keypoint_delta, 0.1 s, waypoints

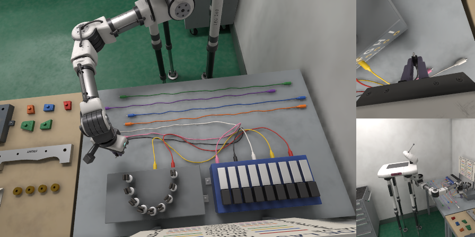R -277 755 188, -4 99 -13, -96 0 28, 13. Base. Camera 824, -6 92 39, 100 6 0

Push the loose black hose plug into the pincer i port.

R500503492493499504517499491 B500500500
